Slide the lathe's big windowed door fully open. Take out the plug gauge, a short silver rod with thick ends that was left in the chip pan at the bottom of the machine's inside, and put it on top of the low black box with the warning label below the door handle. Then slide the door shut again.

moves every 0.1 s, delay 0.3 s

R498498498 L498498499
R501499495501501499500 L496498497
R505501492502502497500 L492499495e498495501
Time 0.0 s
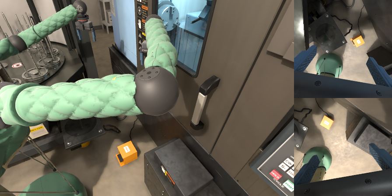C541 R507612454500600500596500474110e501559327 L386613554500600500596500473110e275606518

R507502489502503496500 L489499494e491494501
R507501487502503496500e505525495 L489497494e492493502
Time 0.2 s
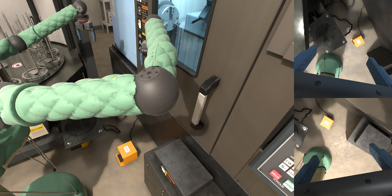C541 R507612454500600500596500473110e501559327 L386613554500600500596500473110e274606518

R505501487502503496500e504527494 L490498493e495494500
R505503487502503496500e500512493 L490499494e495494500
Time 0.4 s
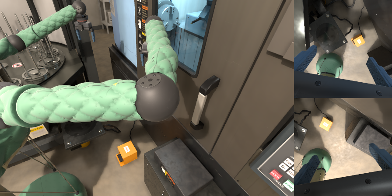C541 R508613452503600502596498472110e502563325 L384614553500600500596500473110e273606518

R506501488503503496500e498497492 L489498495e493494502
R504501490503503496500e497494493 L488498494e494494500
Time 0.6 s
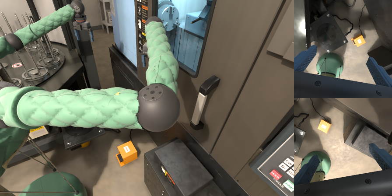C541 R510613450506600503595496470110e503569322 L382613552500600500596500473110e269604519

R504501489503503496500e497493493 L488498494e493492502
R508504483504504495500 L486499492
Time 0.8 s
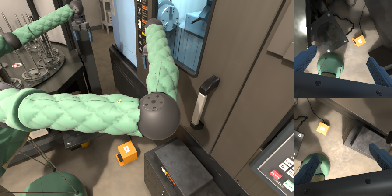C541 R512614448508600505594494467110e503573320 L381613551500600500596501473110e266602519

R512506476506505493500 L483498489e482485501
R512507473507505492500 L480498488e480480501
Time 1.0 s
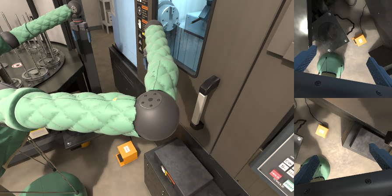C541 R513615446511599507593492465110e501569316 L378613550500600500596500473110e263601520

R514508467509507492500 L482497490
R518510460511508491500 L487498493e492489500
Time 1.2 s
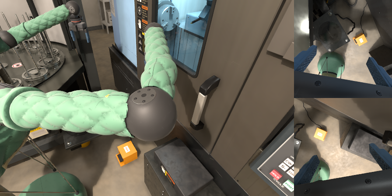C541 R516616442516598510591489461110e498563311 L375614548500600500596500473110e260600520

R521515455513508490500e469475460 L492501495e496490500
R521513454514508490500e469484461
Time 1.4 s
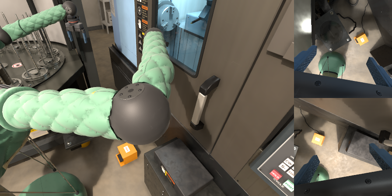C541 R518618436522596515589486457110e493556304 L371613546500600500596500473110e253595520

R521514454515508491500
R521511456515507491500 L499497500
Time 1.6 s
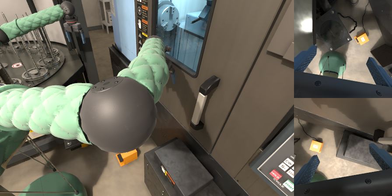C541 R523621427530593521585484450110e486546295 L369613545500600500596500473110e250593520

R521512458515507491500
R522511461515507492500
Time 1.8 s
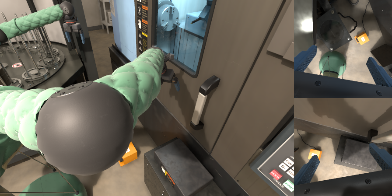C541 R528625417538588529580484443110e478542285 L369613544500600500596500473110e249592520

R526511462516506492500e486527468
R529510467516506491470e491535470
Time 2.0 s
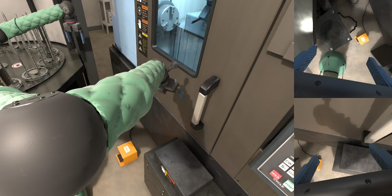C541 R533628408545581537576486437110e471539276 L369613544500600500596500473110e249591520

R533508475516507491500e499537480
R535506486515507491500e508540490
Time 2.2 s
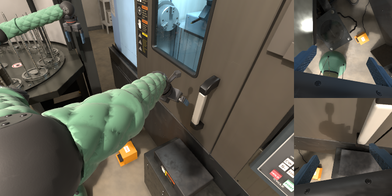C541 R538631399552574543572489432110e465541269 L369613545500600500596500473110e249591520

R536503501513506492500e517543499
R535499515511504493500e524546507
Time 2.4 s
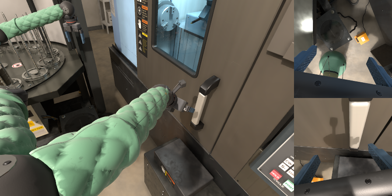C541 R545633392559564549568493427095e462548261 L369613544500600500596500473110e249591520

R533497522507503495500
R532497524
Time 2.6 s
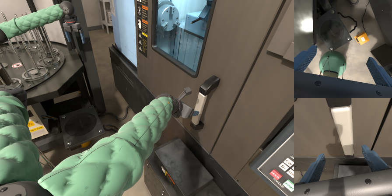C541 R553635390565555553564497424080e462555258 L369613544500600500596500473110e249591520

R525497520
R515497513500500500460
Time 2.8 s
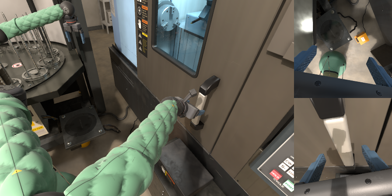C541 R560635395568548555563500422080e466565258 L369613545500600500596500473110e249592520

R507496506500500500460
R502496502500500500460 L498497498
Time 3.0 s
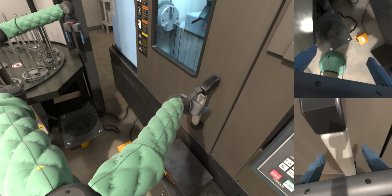C541 R568635400569547555562500421080e471569262 L369613545500600500596500473110e249592520

R500497500500500499460
R500499500500500499460
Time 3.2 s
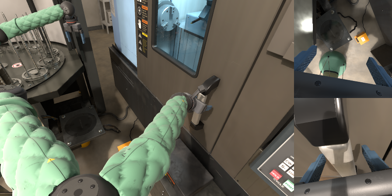C541 R571635402569547555562500422080e474569265 L369613545500600500596500473110e249591520

R500499500500500500490
R500499500500500500490
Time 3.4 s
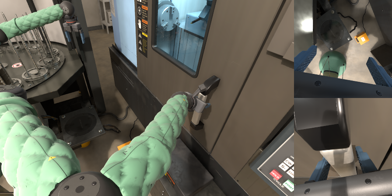C541 R571634403569547555562500422045e475569266 L369613544500600500596500473110e249591520

R500499500500500500490 L499499500
hold
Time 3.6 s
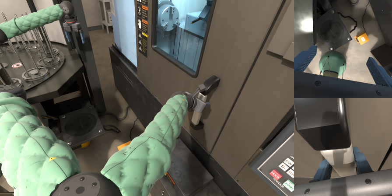C541 R571634403570547555562500421043e475569267 L369613544500600500596500473110e249591520

hold
hold
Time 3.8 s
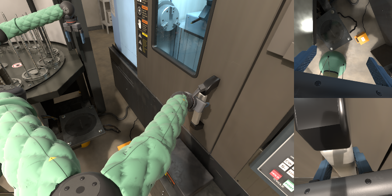C541 R571634403570547554561500421043e475569267 L369613544500600500596500473110e249591520

hold
hold
L498498498
L497497498
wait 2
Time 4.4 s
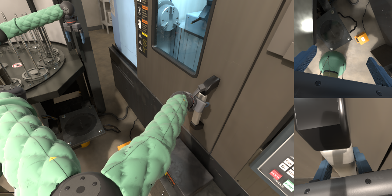C541 R571634403570547554561500421043e475569267 L369613545500600500596500473110e249591520

hold
R498499502
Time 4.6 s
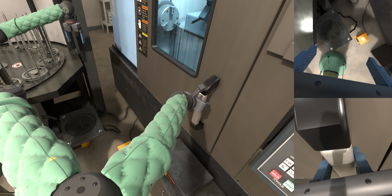C541 R571634403570547554561500421043e475570267 L369613544500600500596500473110e249591520

R496499504 L499499499
R493499509
R489499514
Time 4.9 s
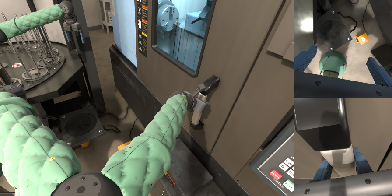C541 R571634403570547553560500420043e475570267 L368613544500600500596500473110e249591520

R484499522
R479499531
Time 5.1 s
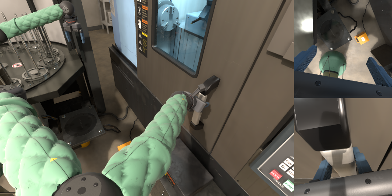C541 R571634403571547553560500420043e475570267 L369613544500600500596500473110e249591520

R474499540
R470499546
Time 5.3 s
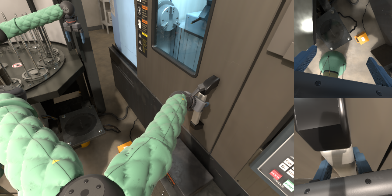C541 R571634403571547553560500420043e476570267 L369613544500600500596500473110e249591520

R468499550
R467499552
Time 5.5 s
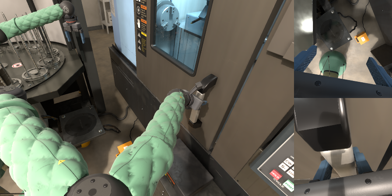C541 R568634407571547552559500419043e478571269 L369613544500600500596500473110e249592520

R466499553
R466499553
